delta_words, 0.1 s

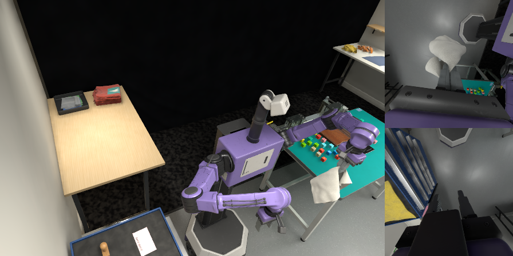R 390 1010 560, 0 100 0, 93 0 37, 44. L 719 818 738, 0 100 0, -38 0 93, 6. Base. Camera 2219, 5 65 76, 100 -8 0

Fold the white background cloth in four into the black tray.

R left 1 up 1 away 2 tipaway 0 L left 1 up 1 away 3 tipaway 0 close 6 B456500498
